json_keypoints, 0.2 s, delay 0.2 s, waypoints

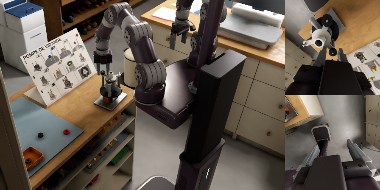R 278 -307 310, 0 0 -100, 0 -100 0, 94. L 503 41 172, 0 0 -100, 62 79 0, 39. Base. Camera -576 998 1159, 50 -61 -62, -74 -67 6
{"right": {"points": [278.3, -307.0, 429.9, 278.1, -249.8, 310.0, 278.1, -363.8, 309.8]}, "left": {"points": [503.0, 41.7, 291.7, 521.1, 64.4, 171.7, 485.0, 18.2, 171.8]}, "base": [0.0, 0.0, 0.000]}

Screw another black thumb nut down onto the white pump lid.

{"right": {"points": [278.3, -307.2, 429.8, 278.2, -250.1, 309.9, 278.2, -364.1, 309.8]}, "left": {"points": [503.1, 41.5, 291.8, 508.3, 49.7, 171.8, 497.8, 32.7, 171.8]}, "base": [0.2, -0.6, 0.000]}
